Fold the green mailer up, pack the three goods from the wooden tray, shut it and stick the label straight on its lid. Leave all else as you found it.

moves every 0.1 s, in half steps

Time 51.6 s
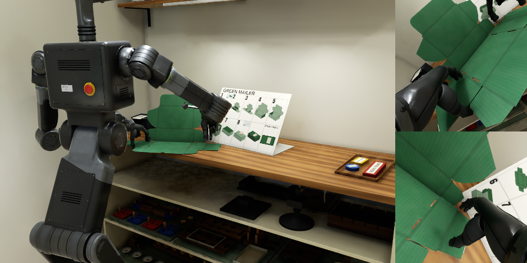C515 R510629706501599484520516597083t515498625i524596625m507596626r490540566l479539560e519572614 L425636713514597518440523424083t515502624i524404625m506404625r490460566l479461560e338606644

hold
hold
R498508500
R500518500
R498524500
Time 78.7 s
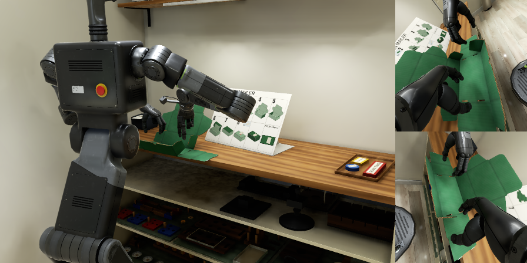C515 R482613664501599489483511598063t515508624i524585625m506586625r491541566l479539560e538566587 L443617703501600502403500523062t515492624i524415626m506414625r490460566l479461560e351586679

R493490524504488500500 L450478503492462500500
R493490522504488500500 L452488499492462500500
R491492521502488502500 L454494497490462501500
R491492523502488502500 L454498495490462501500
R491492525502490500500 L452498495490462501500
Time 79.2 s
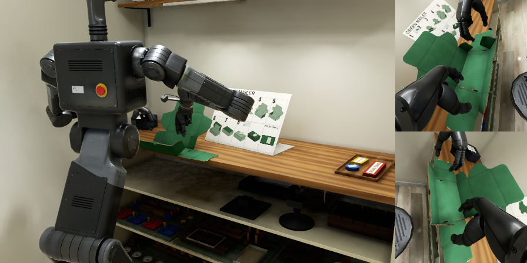C515 R480611671502600492472508596063t515508624i524585625m506586625r491541566l479539560e538567592 L430613703501600494401500487063t515492624i524415626m506414625r490460566l479461560e339587674

R493492522502488500500 L452498493490462501500
R493492522504488500500 L452496493490462501500e462506466
R493494522504488500500 L452498493490462501500
R493494522502488500500 L452498493490462503500
R493494520502488502500 L452498493490462501500
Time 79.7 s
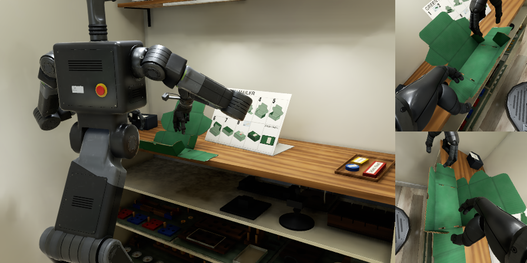C515 R479610676502600494463506593063t515508624i524585625m506586625r491541566l479539560e537567597 L420613701504599487409497458063t515492624i524415626m506414625r490460566l479461560e329588665

R495494516502492502500 L462498494492470500500
R496496508502496500500 L480498495
hold
hold
hold
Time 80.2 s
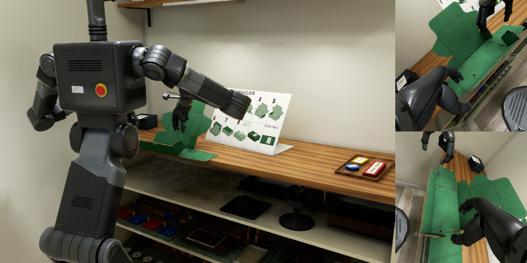C515 R478609679502600495458505591063t515508624i524585625m506586625r491541566l479539560e536567599 L413613700506598483418495443063t515492624i524415626m506414625r490460566l479461560e325588661

hold
hold
R502496496
hold
R502498496
hold
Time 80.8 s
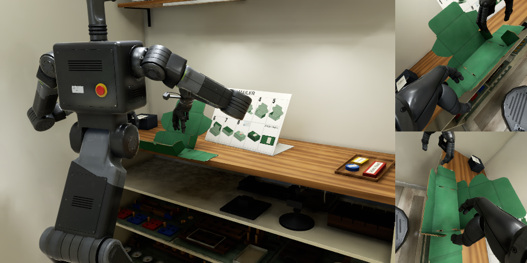C515 R478609679502600495458505591063t515508624i524585625m506586625r491541566l479539560e537567598 L414613700506598483418495444063t515492624i524415626m506414625r490460566l479461560e325588662

hold
Lt502498500i498499500m499501500r500502500l501502500
Lt516483500i496498501m498510501r500502494l501501495
Lt515482501i498485498m497507502
Lt514470495i500485498m499514497r500501494
Lt509467487i502485497m500514496
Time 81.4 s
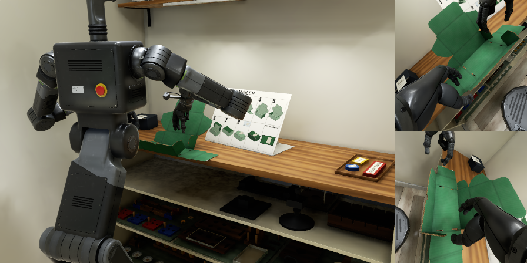C515 R478609678502600495458505591063t515508624i524585625m506586625r491541566l479539560e537567598 L414613700506598483418495444045t530473624i521403625m503424626r490462560l479462555e325588662

Lt507467485i502486496m501514496
Lt504471481i502486495m501513495
Lt501475479i501486494m501513494
Lt499479480i501486493m501512493
Lt498484484i501487493m500512493
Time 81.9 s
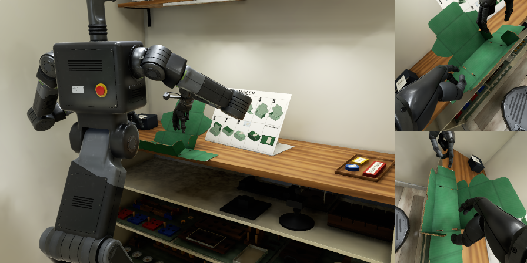C515 R478609678502600495458505591063t515508624i524585625m506586625r491541566l479539560e537567598 L414613700506598483418495444001t537430599i524383618m505444618r491462559l479462555e325588662

Li501487492m500511492
Li501489492m500510491
Lt501498498i501493494m500510491
Li501495495m500509490
R492500504502492500500 L484506493498494500500i501495495m500508490
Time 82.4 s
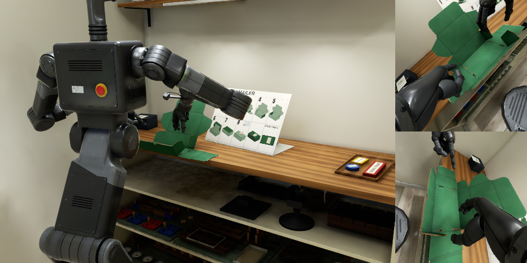C515 R478609678502600495458505591063t515508624i524585625m506586625r491541566l479539560e537567598 L414613700506598483418495444000t536417587i525367608m505463603r491462559l479462555e325588662

R483504515506476498500 L455518478496488498500t501500500m500507490
R473508523508464496500 L432526468496482496500t501500500m500506490
R471510524508460496500 L422528464496480494500i500495495m501506489
R471508524510458495500 L422530466496480494500m501504491
R473508523510460495500 L426534466494480496500i500496496m500501493
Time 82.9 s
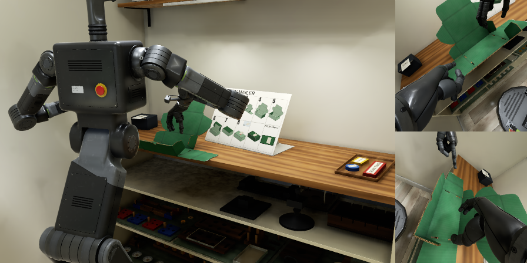C515 R473611684506600502435502576063t515508624i524585625m506586625r491541566l479539560e535568604 L398619693512597481426496433000t537417587i526362603m506473586r491462559l479462555e309583647

R477522521508464498500 L442546465496482494500m500499495e454476418
R483544517506472498500 L464562462499484490500m500499496
R491572511504484500500 L482572459503486488500m500499496
R496598504502494500500 L490576456505488488500m500499496
R500594500 L500562462503490490500i500501500m500498496
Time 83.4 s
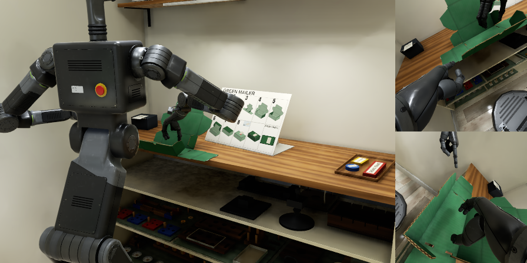C515 R469625688506599508421500561063t515508624i524585625m506586625r491541566l479539560e530572608 L390634684523596483436501423000t537417586i526360601m506471579r491462559l479462555e302580626

R500562500 L521536473502492494500m500498496
R502534502 L535514480502494498500i500502501m500498496
R502524504 L541506484502494498500i500501501m500498497
R502524502 L541504484m500498497
R504526500 L539504482500496498500m500498497
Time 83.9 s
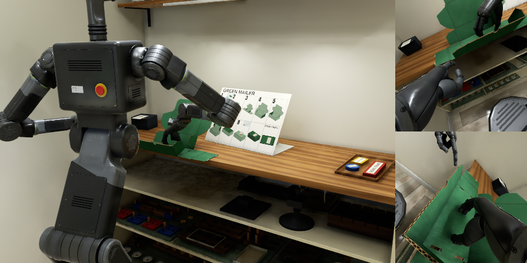C515 R468634688506599509421499561062t515508624i524583625m506586625r491541566l479539560e528576607 L397640678527595486441505420000t537417587i526362602m506468573r491462559l479462555e310587616

R504530500498500498500 L531504486m500498497
R506530500i499503501 L518502495m500497497
Rt501502500i499505501 Lm500497497
R508530498 Lm500497497
Rt501503501i499507501 Lm500497497
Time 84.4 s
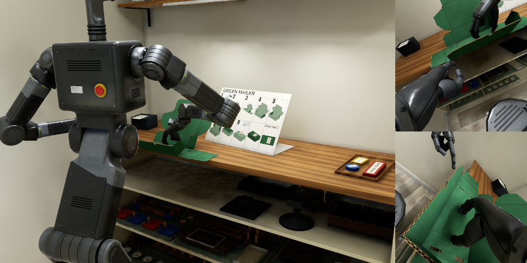C515 R468635689505599509420498560063t514506624i524582625m506586625r491541566l479539560e527576608 L401640676528595486442505419000t537417587i526362603m506464568r491462559l479462555e314590614

L502500504500498500500m500497497
Rt501504501i499508501 Lm500497497
Rt502504501 L511500513498500500500
Ri499509500 L524500531494502502500
L533490546490506503500
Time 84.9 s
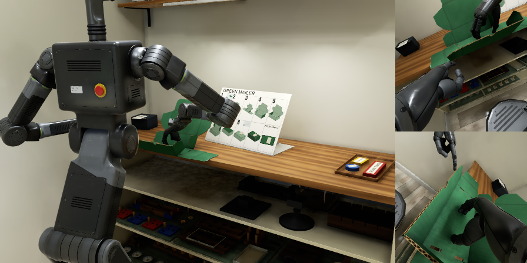C515 R468634688505599509420499560062t514508625i524583626m506586625r491541566l479539560e527576608 L403640678528595485442504419000t537417587i526362603m505460564r491462559l479462555e316592617

Rt502503500i499510500 L533476552484508505500
L533464548482512507500
L534460540483518511500i500499500
Ri499510500 L534464530485526511500i501499500
L531472524488532509500i502498498
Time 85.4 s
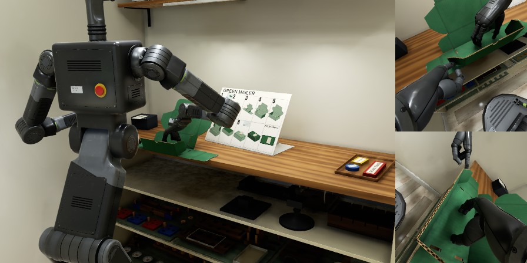C515 R468634689505599509420499560062t515508624i524584626m506586625r491541566l479539560e527576608 L411633687518593469432489427000t537417586i524363604m505460564r491462559l479462555e323595640

Rt501504500i500511499 L527480519492536506500i504497496
L523486513494536506500i505496495
L520492507492536506500i506496495
Ri499510499 L520494501488534507500i506496495
L520496497484534507500i504496495
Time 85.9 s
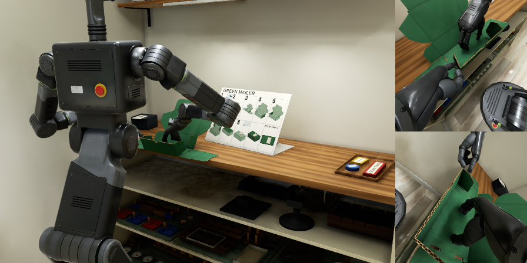C515 R469635689506599509420499560063t515508624i524586625m506586625r491541566l479539560e527576608 L416630689501591459415480452000t537417586i528363604m505460564r491462559l479462555e331594657

Ri499509500 L518498491482532507500i502495495
Ri500506500 L517502483478530509500t498501499i499495495
Ri501506501 L517504477475528511500t498503501i497495495
Rt501507501i501506501 L520502497479524515500t499504501i495496494
Rt502508501 L528498537485518519500t499503500i496496495
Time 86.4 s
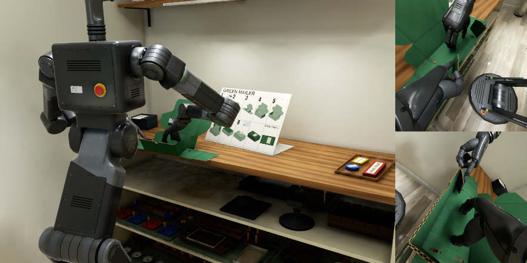C515 R468634689505599510420498560066t514505624i523587626m506586625r491541566l479539560e528576607 L416629688484582445409467476000t532421585i525357598m505460564r491462559l479462555e339592667

Rt501506501i501504500 L528494567495510522500t499498495i498496495
Rt501508500i500498500m500497500r500500499l500500499 L518492579501502526500t497494490
Rt501514500i500493500m500494500r499500497l500500497 L502490578507492526500t499494494i499498497
Rt501520498i499489499m500491499l501500497 L488488571511486521500t502497502
Rt501519499r500500497 L477490563515482515500t504499506
